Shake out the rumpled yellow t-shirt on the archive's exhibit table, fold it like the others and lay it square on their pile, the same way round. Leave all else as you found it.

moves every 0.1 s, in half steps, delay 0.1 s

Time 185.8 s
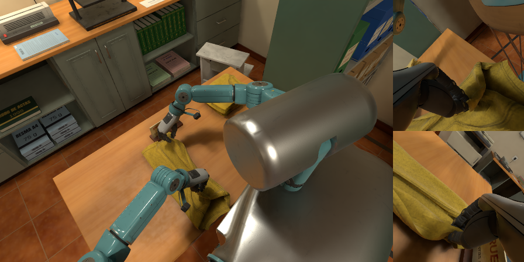C552 R460708399500600500416500446000t515538625i522552626m503553625e550655406 L492705339500600500424500435000t514462625i522452625m506452625e435656264

R505514503 L498512500
R503508505 L498508500
R503504505
hold
R500500500
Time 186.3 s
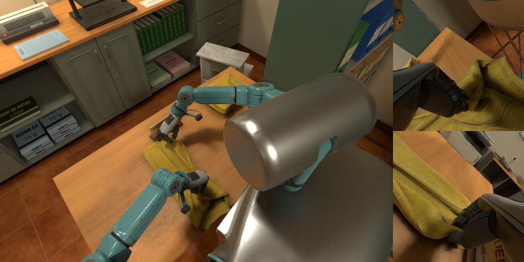C552 R461711400500600500416500446000t515538625i522552626m503553625e550656405 L492707339500600500424500435000t514462625i522452625m506452625e435656263

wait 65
L498500500
R500500498t503525489i498486493m501495497 L497500497t504474489i497515493m499504497
Rt501506496i499502498m501506499 L495500497t502493496i499497499m499491500
R499500498500498498500t500488500i499515501m501512500 L493500496t501512499i500482501m499479502
Rt500482500i499518500m500517500 L493500496t502517499i500477500m499476501
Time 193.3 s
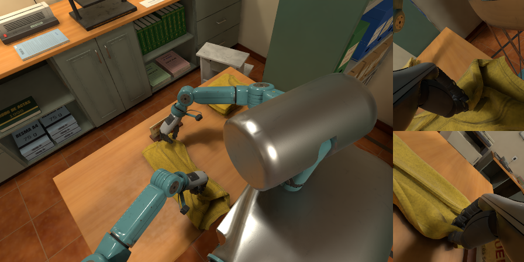C552 R461711400500600500416500446002t515539624i522555625m504557624e550655405 L491707338500600500424500435000t513461624i522449625m505448624e435656262

R499498498t500480501i499519500m500516501 L495500497t502521500i499478499
R499494496t500490501i500509500m500509501 L495498495t500511500i499488499m500492499
R499486496t500497500i500503500m500503501 L493496494t500504501i499496500m500499500
R498478493e500484508 L486490488t500500501i500500501
R496468493500502500500t500501500m500499500 L479480485498496500500
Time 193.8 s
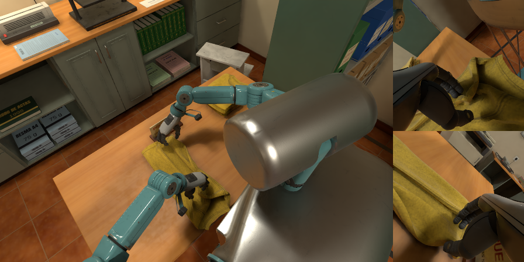C552 R461709399500600501416501445037t515520625i521573626m504573626e550654406 L489706337500600500424500435038t515480624i521426625m504427625e434655260

R500456492500508500500 L469464482498488500500t500499500
R504450493500512500500 L465452483500480500500i500501500
R504450493500514500500 L464450487500478502500
R504456493498516500500 L465456492500476502500
R508464492498520500500 L464462497500472500500e490472475
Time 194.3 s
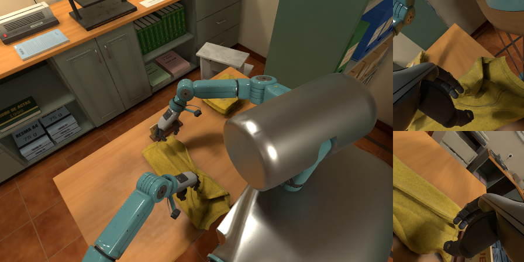C552 R461696397500600500411501454036t515521625i521573625m504572625e553649409 L480695333500600499436499423036t515479624i521428626m504428626e431649252

R512468493500522500500 L463468499500468500500
R513470489500524500500 L462472505500466500500
R512472486500526500500 L458478511500466500500
R512476486500526500500 L453482516500466500500
R512478484500526500500 L451484517500466500500
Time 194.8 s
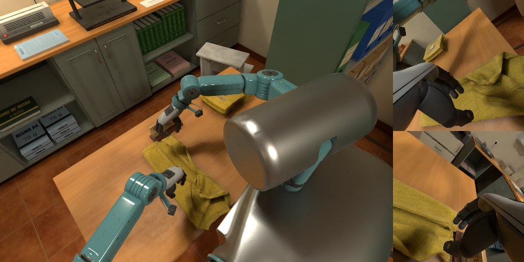C552 R464689394500600500404500473036t515521625i521573625m504572625e558646412 L471689334500600499459499409036t515479624i521428625m504428626e429645247

R512482482500524500500 L449486523500466500500
R515486481500524500500 L451490525500466500500
R514490483500522500500 L457494525500472500500
R512494486500518500500 L466496521500478502500
R507496489498512500500 L475498517500484502500
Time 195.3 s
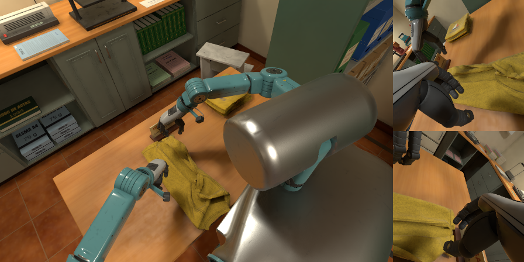C552 R467685390500600501400500494036t515521625i521573625m504572625e561646413 L458686340501600499486499401036t515479624i521428625m504428626e429644249

R504500493498506500500 L485500511500490500500
R501500496500502500500 L491500504500494500500
L498500501
R500500500
hold
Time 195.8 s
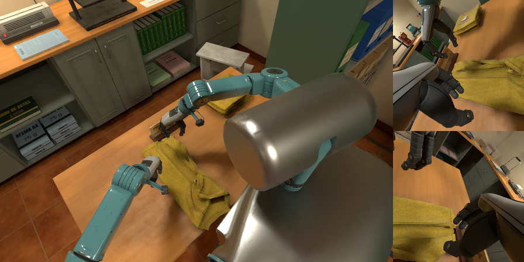C552 R468685389500600500400500498036t515521625i521573625m504572625e561646413 L456686342500600499493499400036t515479624i521428625m504428626e429644250

hold
B497502495
B488508482
B476517464
B467524449
B463528443
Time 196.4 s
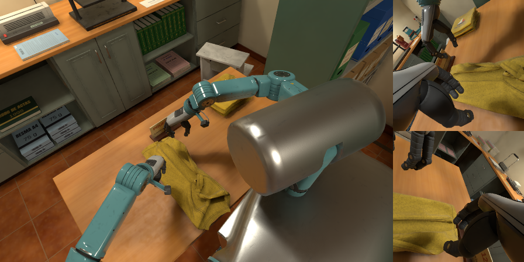C552 R478685387500600500400500505036t515521625i521573625m504572625e576646401 L462686341500600499485499401036t515479624i521428625m504428626e429644252

B464526446
B471521456
B482513473
hold
hold
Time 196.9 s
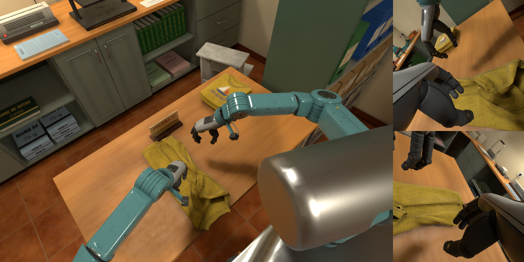C552 R500685378500600500402500521036t515521625i521573625m504572625e595646381 L477685336500600499470499405036t515479624i521428625m504428626e429644253

hold
hold
hold
hold
hold
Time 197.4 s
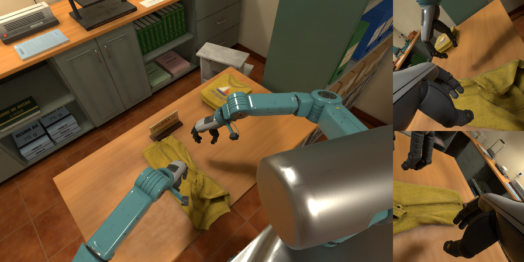C552 R499685379500600500402500521036t515521625i521573625m504572625e595646382 L476686336500600499470499405036t515479624i521428625m504428626e429644253

R500500502t500498500i500502500m500502500 L504500501500498500500t500495500i500505500m500505500
R498500501 L507502504500496500500m500506500
R497500505500502500500 L515504506500494500500t500495500i500505500
R496502509500504500500 L519508507500492500500t500499500i500501500m500501500
R495502513500504500500 L527512508500488500500t500493499i500505499m500503499
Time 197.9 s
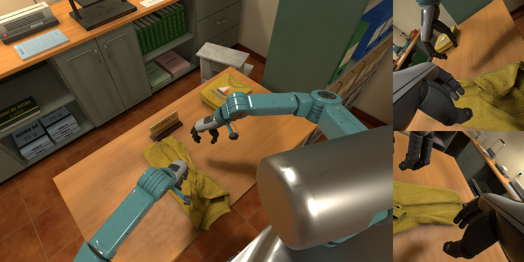C552 R499685380500600500402500521040t515520625i521574625m504574625e594646382 L478686337500600499473499404026t515474624i521433626m504433626e430645255

R492502515500504500500 L532516512500486500500t500499500i500502500m500501500
R492502517500506500500 L536518513502484500500t500495499i500504499m500503499
R490502518500506500500 L536518511502484500500t501490497i500507498m500504499
R488502518500506500500 L536518511500484500500t500501500i500499500m500499500
R488502518 L534518512500484500500m500498501
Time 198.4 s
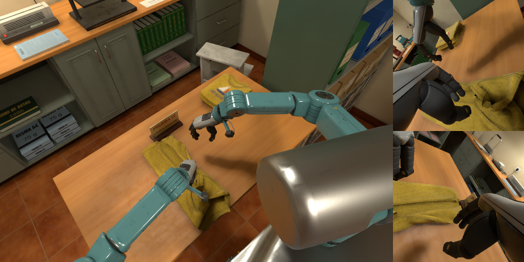C552 R496686384500600500403500526040t515519625i521575625m504574626e592646382 L487690340500600499486500401013t516466623i521439624m504437625e435651263

R488504516500506500500 L532522514502484500500t499506502
R486504515500506500500 L534524514502484500500
R486504515500506500500 L537522517500486500500
R488502518502506500500 L539522518500488500500
R488502518502506500500 L539520519500490500500
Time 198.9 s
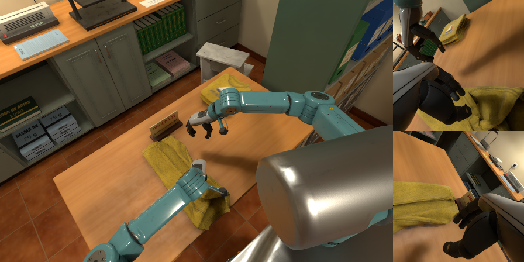C552 R493687388501600499405501531040t515519625i521575625m504574626e588647381 L496696344501600500500500400022t515472624i521435625m504434626e442657271

R486502517500506500500 L539522518500490500500
R485504519500506500500 L532526514500490500500e528514527
R484504517500506502500 L524530512500490500500
R482506516500508500500 L511538507
R482506516500510500500 L501546502500496500500
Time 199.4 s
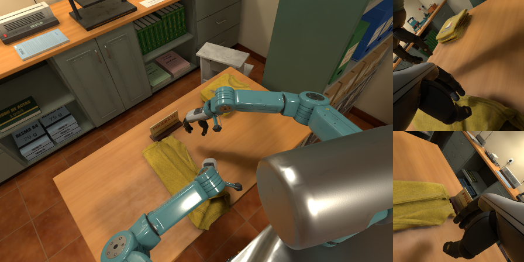C552 R489688393500600499407500536040t515519625i521575625m504574626e584647381 L504703348500600500509499400022t515472625i521435625m504434626e449662277

R480506514502508500500 L494538499
R483508512502508500500 L488522497
R484508508500508500500 L474506496
R486508505500508500500 L461498493
R487506501500506500500 L453494491
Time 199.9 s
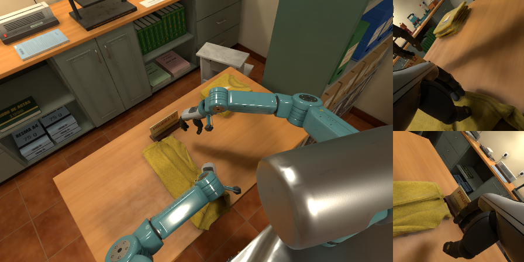C552 R485689396500600500410500543040t515519625i521575625m504574626e578647379 L500709347501600499510499401022t515472625i521435625m504434626e447663272

R487506501500506500500 L453494491
R489506502 L453496489
R487506501500504500500 L454496487e472482471
R487506501500504500500 L458498488e474482471
R487504501 L459498490
